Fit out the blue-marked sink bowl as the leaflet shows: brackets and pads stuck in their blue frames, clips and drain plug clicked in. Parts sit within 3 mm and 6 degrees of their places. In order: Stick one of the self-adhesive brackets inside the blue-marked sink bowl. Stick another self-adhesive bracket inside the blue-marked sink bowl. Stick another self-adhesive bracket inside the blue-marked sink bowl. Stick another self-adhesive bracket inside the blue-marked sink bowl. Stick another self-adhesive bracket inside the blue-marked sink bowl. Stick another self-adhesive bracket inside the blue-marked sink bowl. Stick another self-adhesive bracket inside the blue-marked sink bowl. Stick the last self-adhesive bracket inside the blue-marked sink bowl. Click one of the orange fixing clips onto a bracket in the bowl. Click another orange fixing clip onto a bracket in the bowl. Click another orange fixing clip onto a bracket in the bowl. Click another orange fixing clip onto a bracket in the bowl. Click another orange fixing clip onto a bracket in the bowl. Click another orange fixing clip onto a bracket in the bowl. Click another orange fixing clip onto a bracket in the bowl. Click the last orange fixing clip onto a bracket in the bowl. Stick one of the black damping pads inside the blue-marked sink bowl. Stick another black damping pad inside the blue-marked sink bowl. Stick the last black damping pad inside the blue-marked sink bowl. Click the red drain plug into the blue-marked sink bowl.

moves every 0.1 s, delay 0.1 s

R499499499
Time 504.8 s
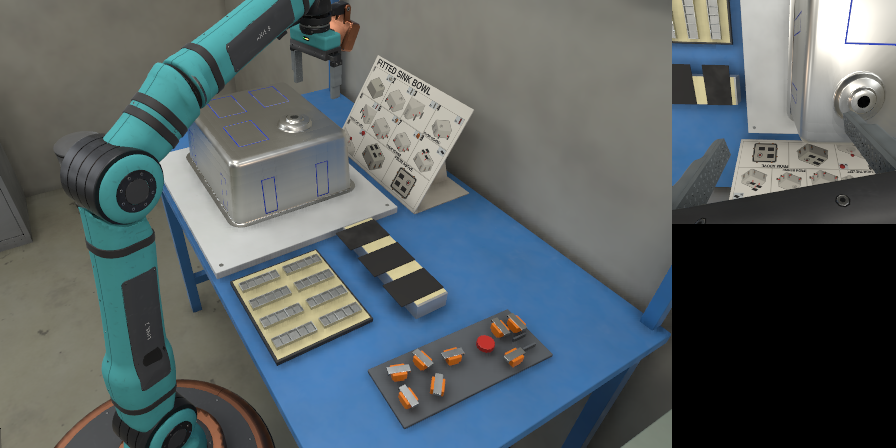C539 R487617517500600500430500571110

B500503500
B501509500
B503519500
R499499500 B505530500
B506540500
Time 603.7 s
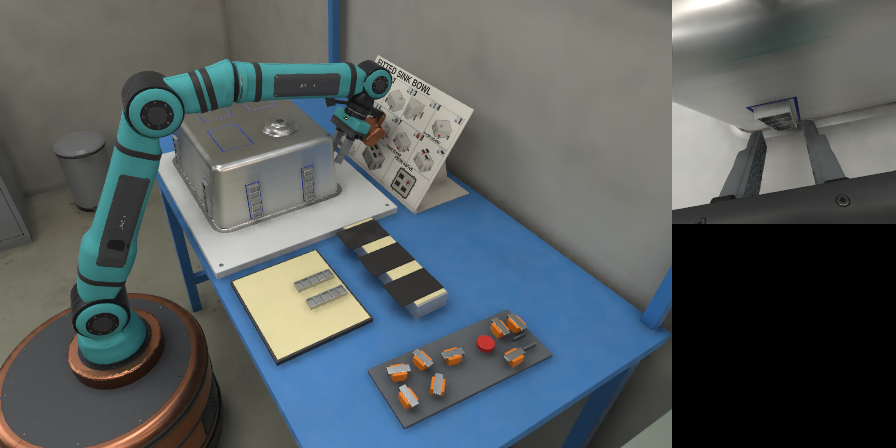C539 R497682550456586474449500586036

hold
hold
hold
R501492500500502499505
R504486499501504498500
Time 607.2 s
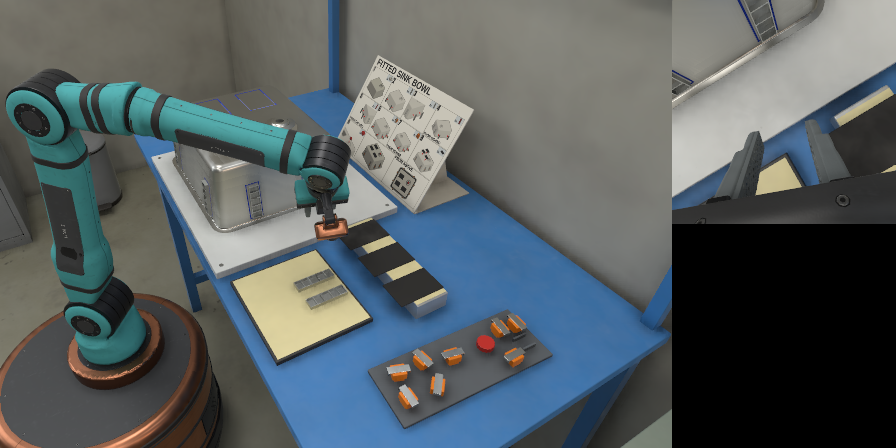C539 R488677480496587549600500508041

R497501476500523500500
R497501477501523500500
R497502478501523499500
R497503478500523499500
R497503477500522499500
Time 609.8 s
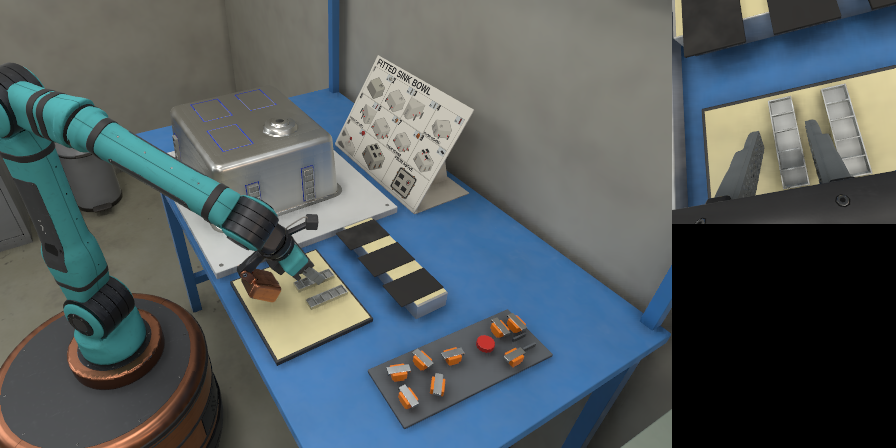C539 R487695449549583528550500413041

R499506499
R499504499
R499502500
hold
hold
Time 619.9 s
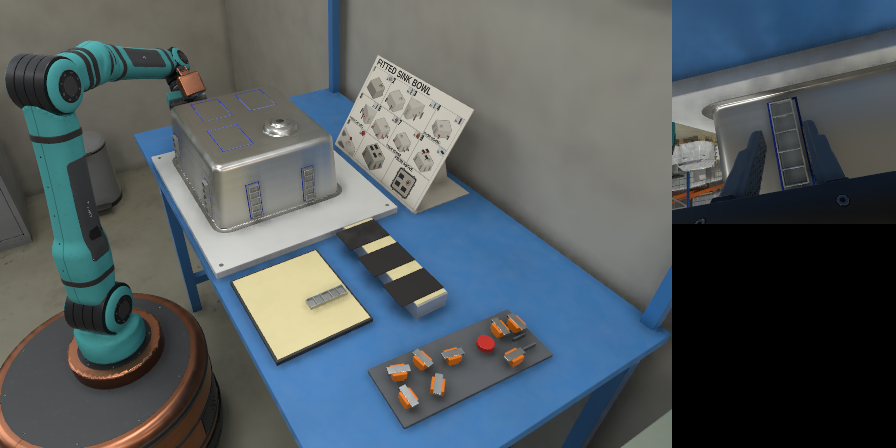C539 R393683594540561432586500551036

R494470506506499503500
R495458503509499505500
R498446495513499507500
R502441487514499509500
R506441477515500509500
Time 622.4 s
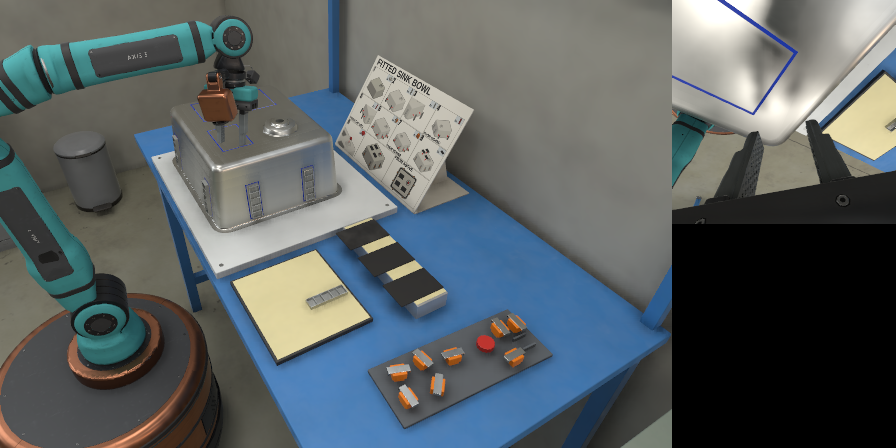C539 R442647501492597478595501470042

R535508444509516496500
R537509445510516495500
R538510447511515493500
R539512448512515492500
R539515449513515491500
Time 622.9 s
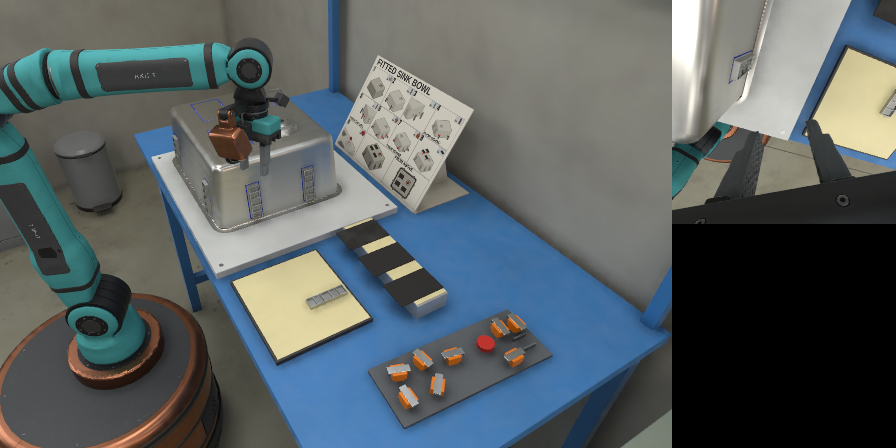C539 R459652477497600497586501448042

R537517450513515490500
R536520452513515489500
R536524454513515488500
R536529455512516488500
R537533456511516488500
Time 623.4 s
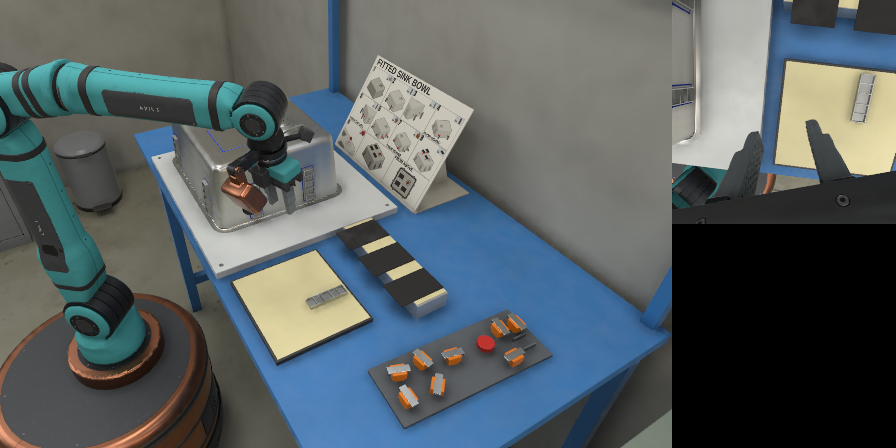C539 R475662456515597517571501430042

R535536457510515488500
R534539459509514488500
R532542462508514489500
R528544468506513490500
R523545475505511492500
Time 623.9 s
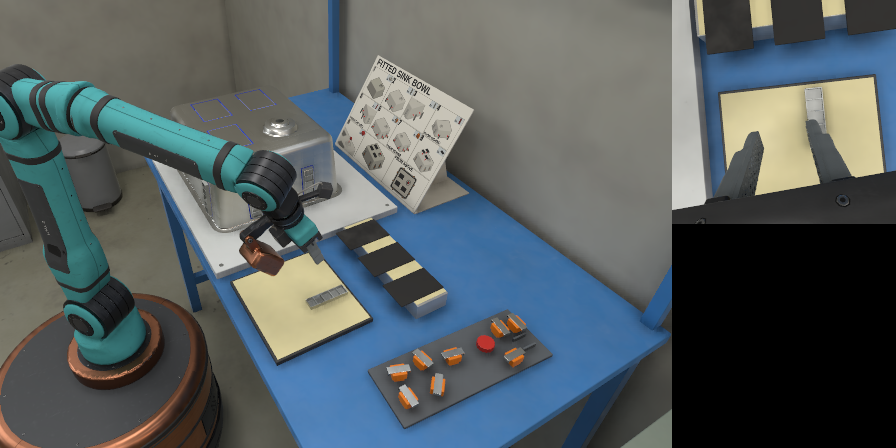C539 R489678440534591524557501418042

R517542484503507494500
R513536490501505496500
R508525496
R504516499500501499500
hold
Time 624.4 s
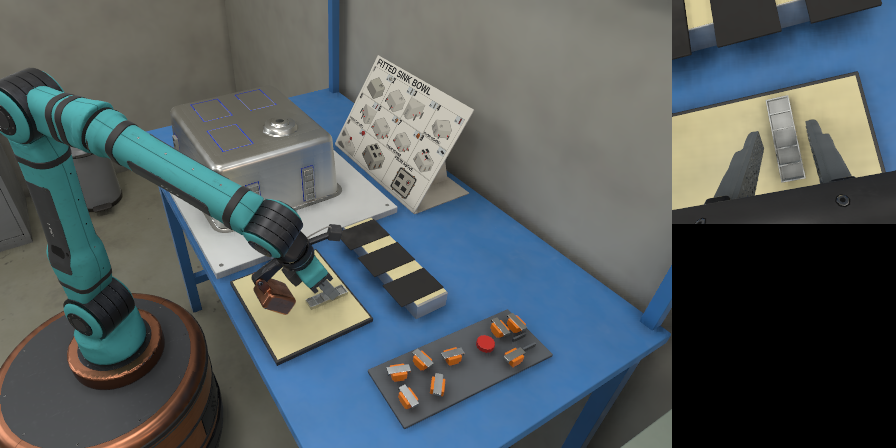C539 R495693436540588524550500414042

R499502500
hold
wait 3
R498499502
hold
hold
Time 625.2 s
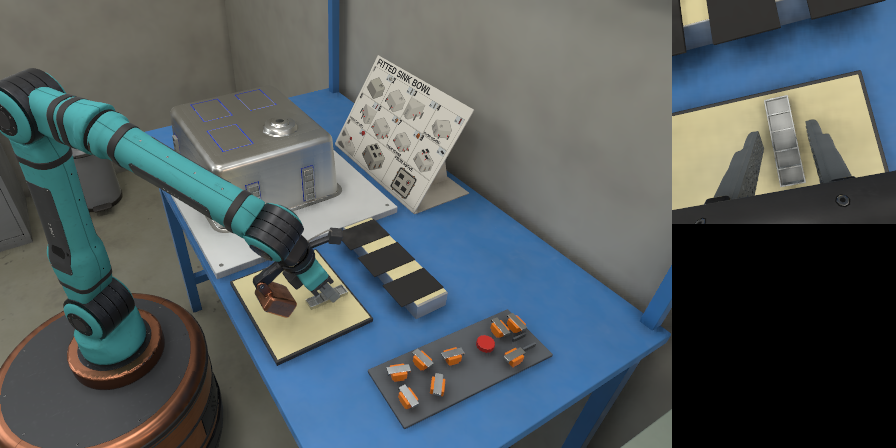C539 R495694436541588524550500414042

hold
R499498500
hold
R499499500
R498502500
R497505501
R497507501
R497507501
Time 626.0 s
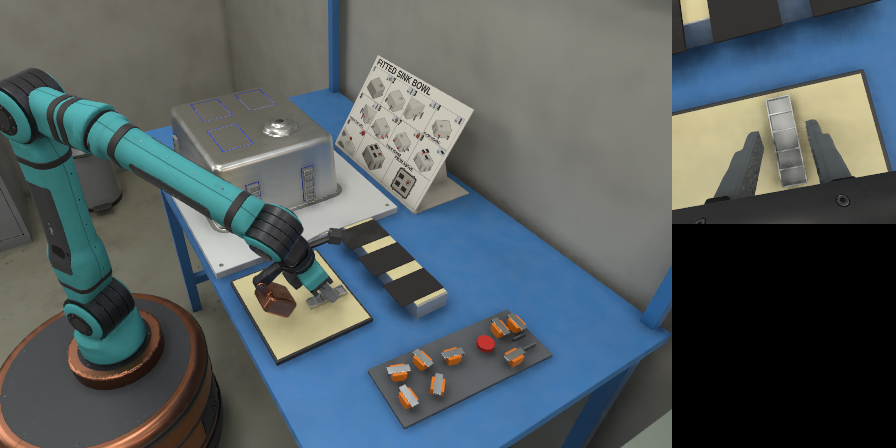C539 R495695436541588524550500414042

R498505500
R499503500
hold
R499500500
hold
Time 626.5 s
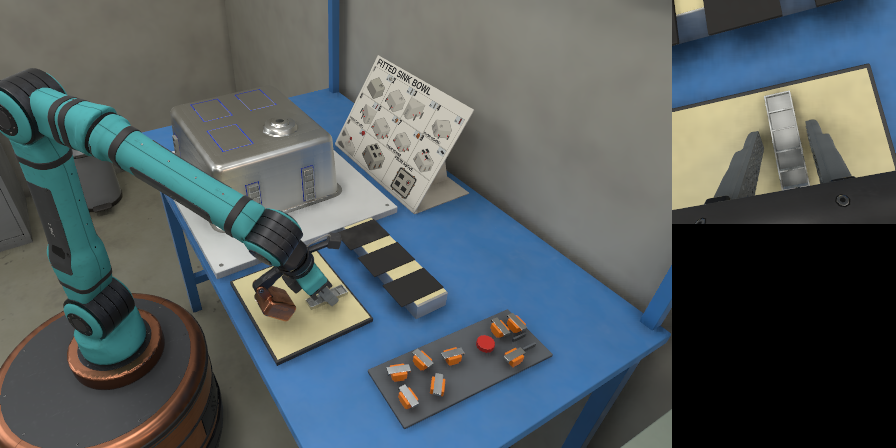C539 R494698437541588524551500414042

R498499500500501500460
R499498500500501500460
R499498500500500500470
hold
R498496500
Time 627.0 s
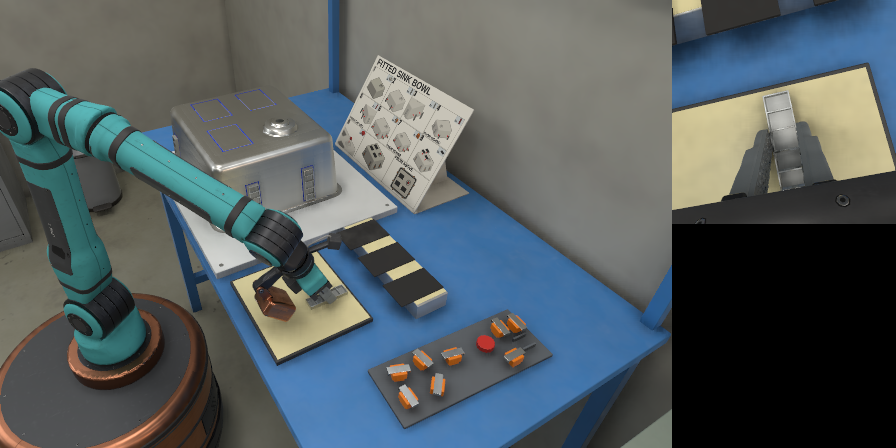C539 R494698437540588524550500414025

R498493499
R498489499
R499486500
R499485500
R499485500
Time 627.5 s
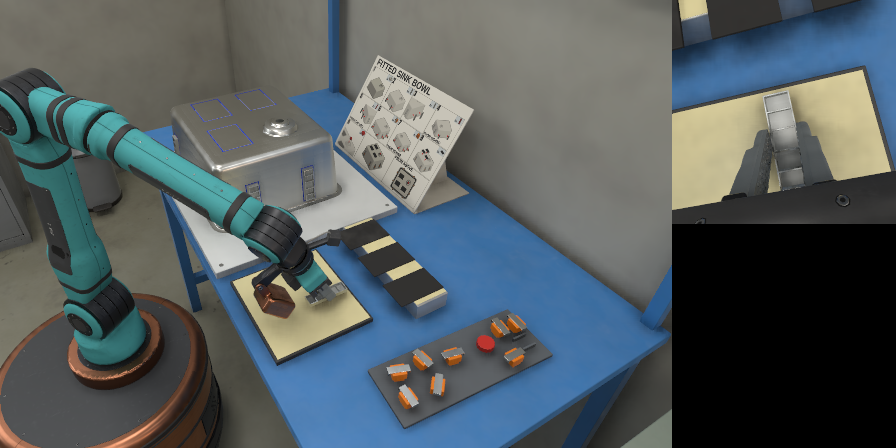C539 R494694436540588524550500414025

R498489500
hold
R499497500
hold
hold
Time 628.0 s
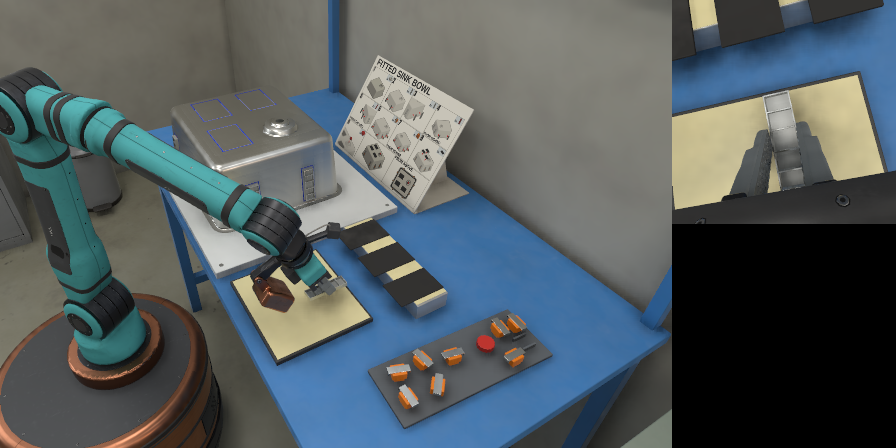C539 R494691436540588524550500414025

hold
R498491502
R496483506499499501500
R493471516498497502500
R489465527497494504500
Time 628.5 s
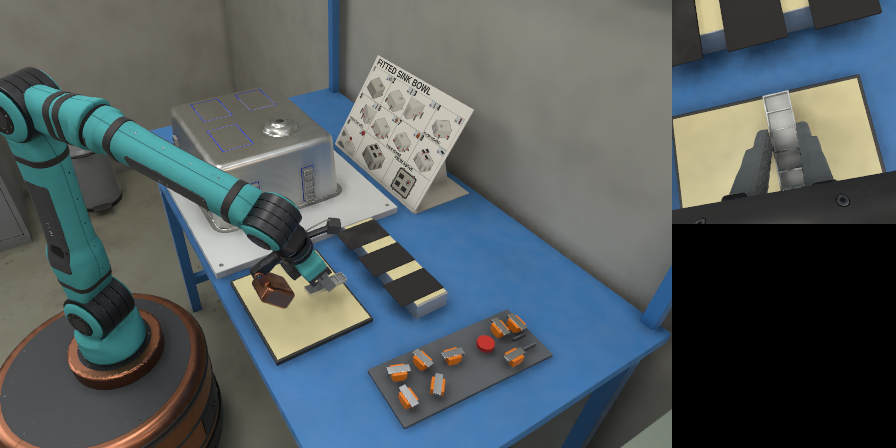C539 R493686438539589523551500414025

R486461538496490506500
R484460545495488508500
R483462549494487509500
R482463552494486508500
R480464553494486508500
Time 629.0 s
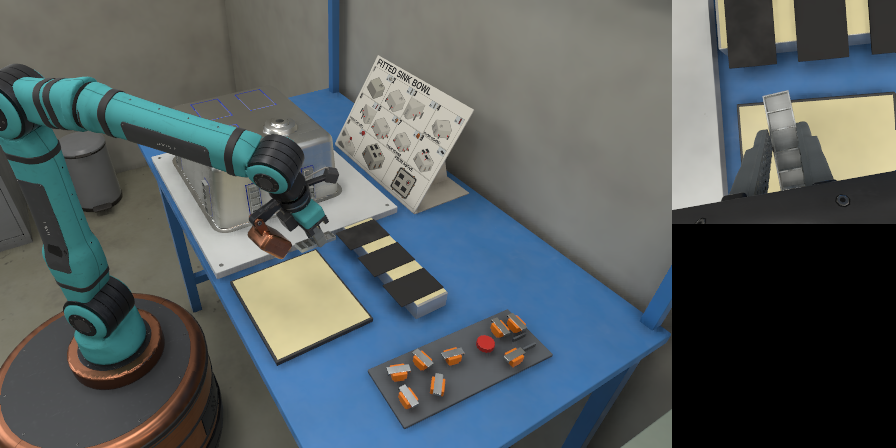C539 R487670458525595521565500424025

R478465554494485507500
R477466553494486507500
R476466553494485506500
R475467553493485506500
R475468553493484506500
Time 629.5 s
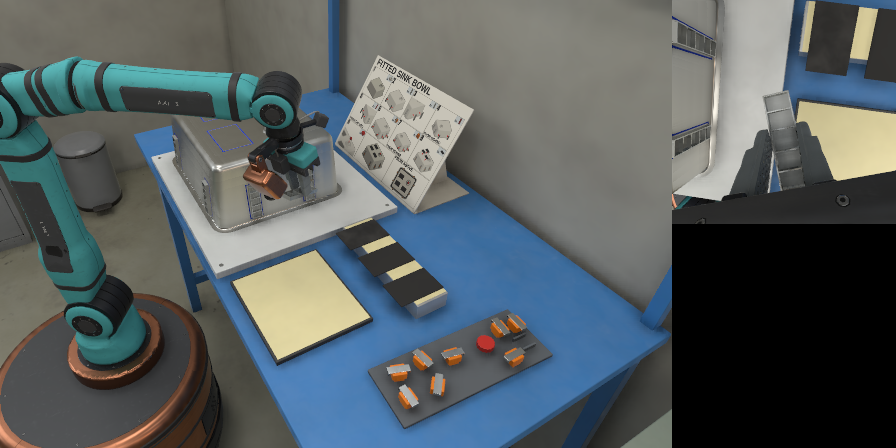C539 R476653484510599513582499442025

R476469554494484505500
R477469554494484504500
R477471555494484504500
R476473556494484504500
R476475557494484503500
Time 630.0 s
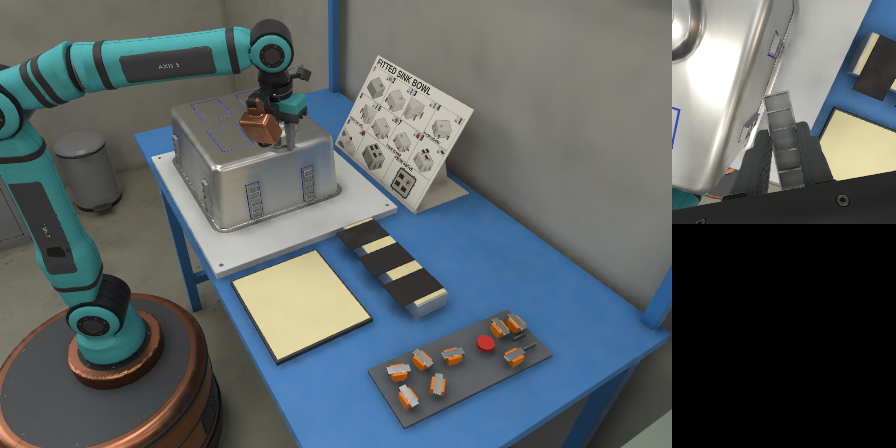C539 R466641508502600504593500463025

R475477558494484503500
R475479559494483502500
R475483559494483502500
R474485560494483501500
R473487560494483501500
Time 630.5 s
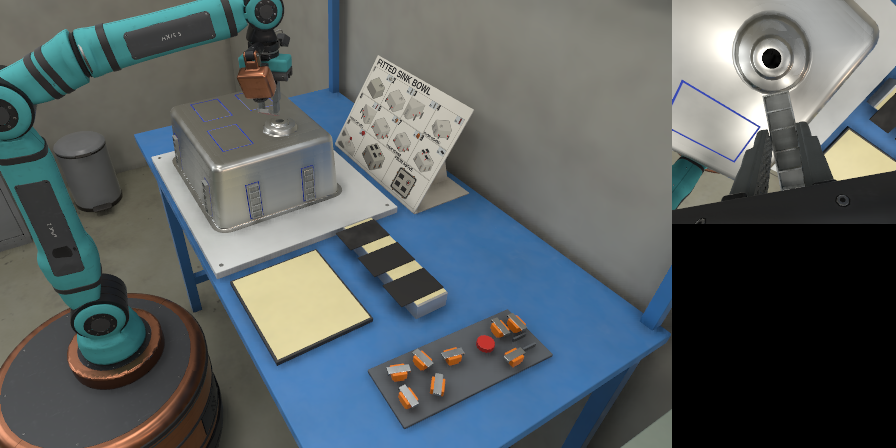C539 R456633531500600494599499485025

R473489560494483501500
R474492560494483501500
R475495560494484501500
R476498561494484500500
R476501560493484500500
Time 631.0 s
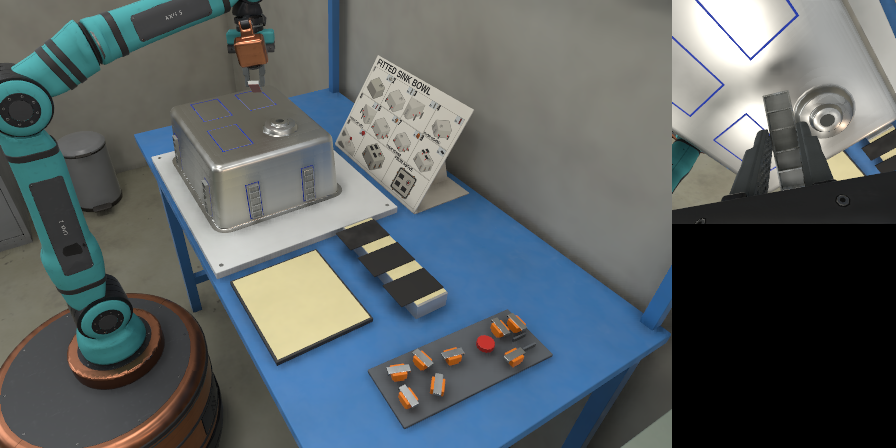C539 R445630558502599484599500511025

R475504559493484499500
R476509559492485499500
R476512559492485498500
R477516559490486497500
R478519558490486496500
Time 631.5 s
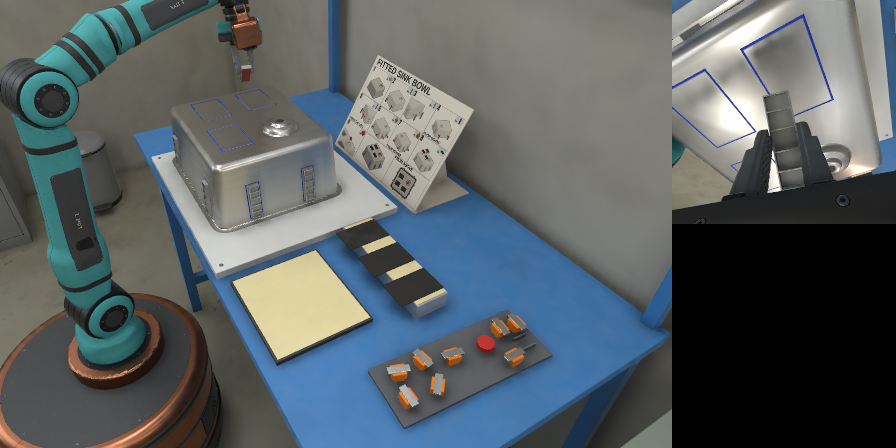C539 R435634584510595472594500534025

R479523555489488495500
R481528552488489495500
R483534547486490493500
R485540542485492492500
R486546535483494490500
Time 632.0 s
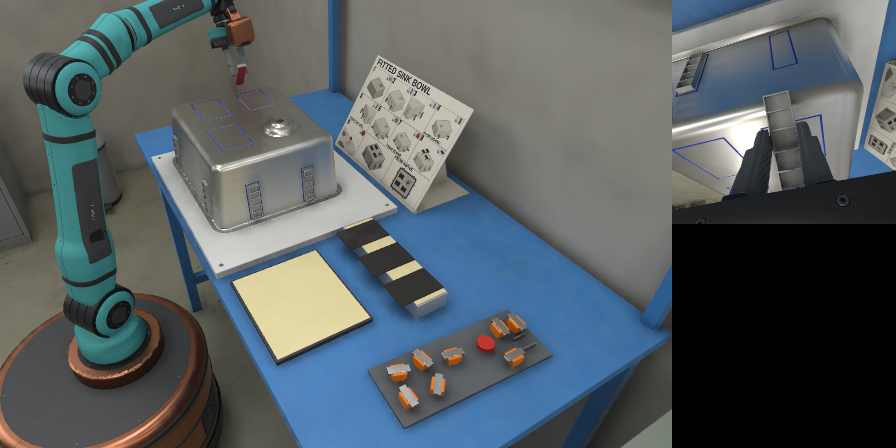C539 R426650609527585454587500550025

R488550529482496490500
R492554521481498489500
R496554514481499489500
R502553503482501489500
R505549495484502491500
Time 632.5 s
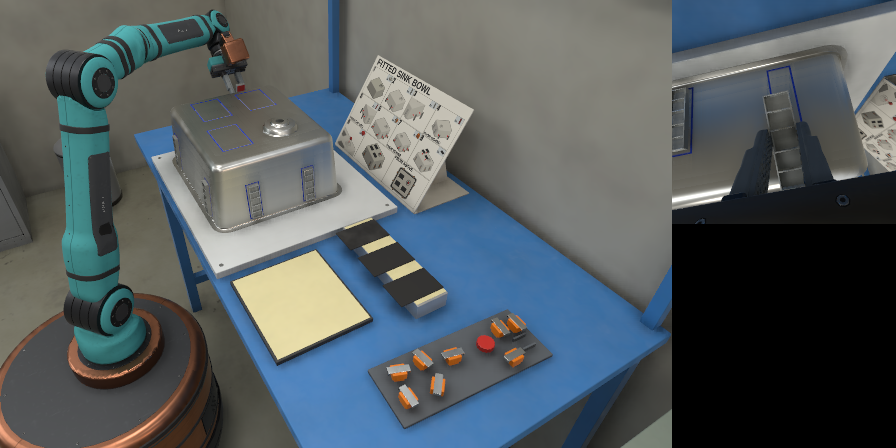C539 R424674617541562433585500552025

R510539486488502493500
R511527482492501495500
R510513482496501497500
R507505486
hold
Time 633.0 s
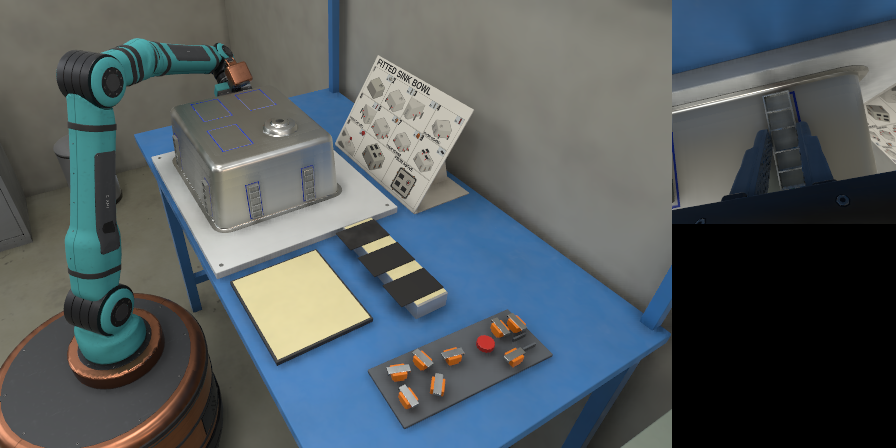C539 R428684611543553427587500550025

hold
R500499499
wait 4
R501499497
hold
hold
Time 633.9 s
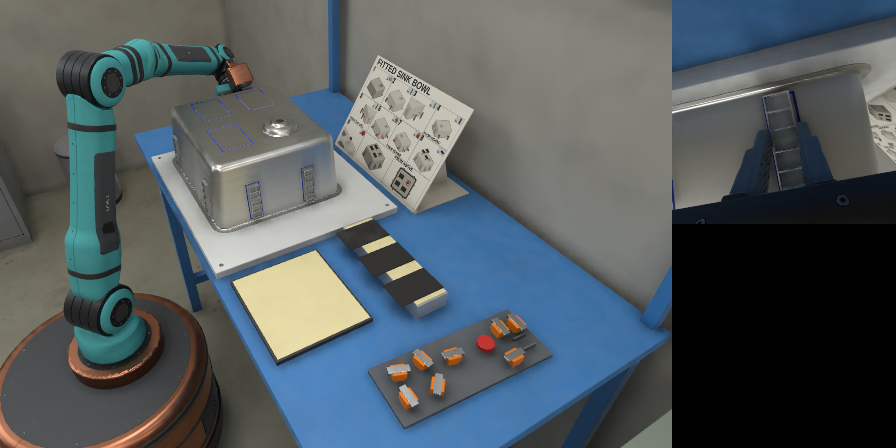C539 R428684610542553427587500550025

hold
hold
R501497498499500499506
R502496496
R502496495
R502497494
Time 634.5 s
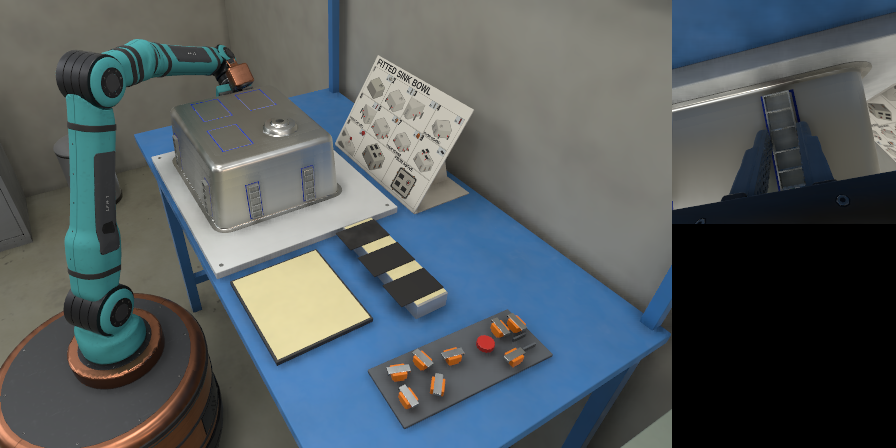C539 R429683609543552426587500550025

R502498495
R502499495
hold
hold
R501499498
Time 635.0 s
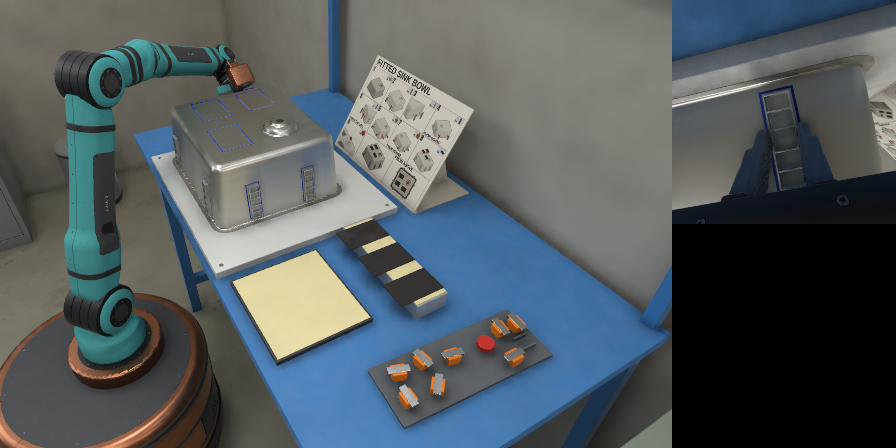C539 R429683608543552426587500550025

hold
hold
R501499498500500500514
R501499498500500500511
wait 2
R499499500
R497499502
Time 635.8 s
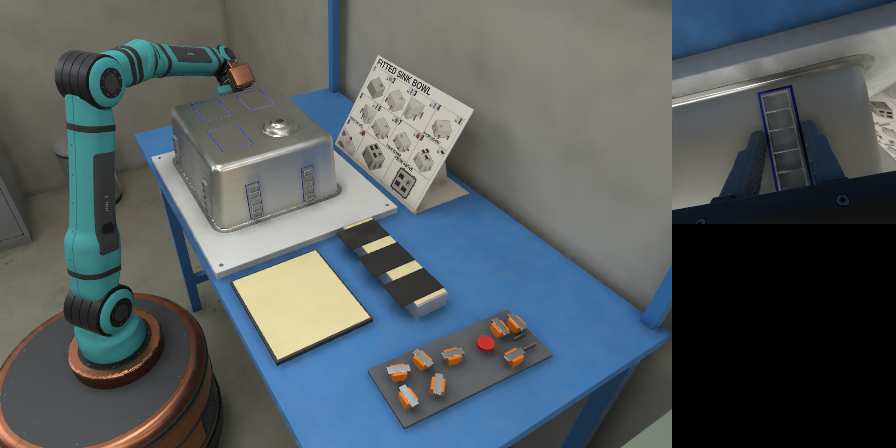C539 R429683608543552426587500550036

R495498506
R493497509
R493497511
R494497509
R496498506
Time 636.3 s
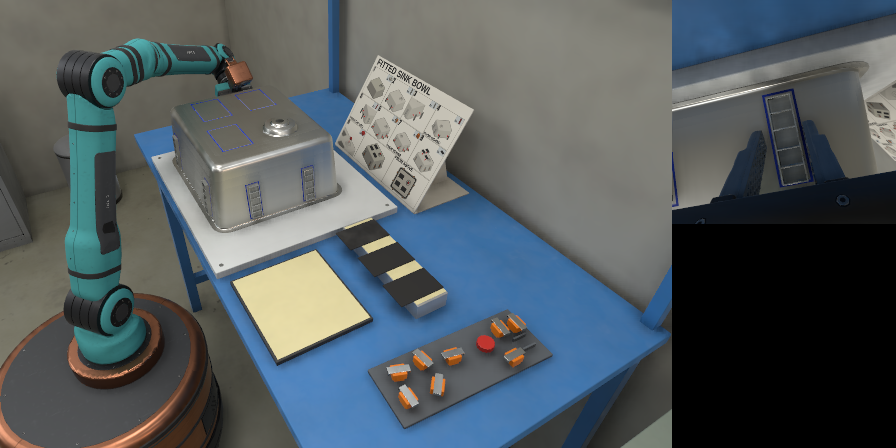C539 R427683613543552426587500550036

hold
hold
hold
R499492503501499501503
R498484508502498501500
R499470511504496503495
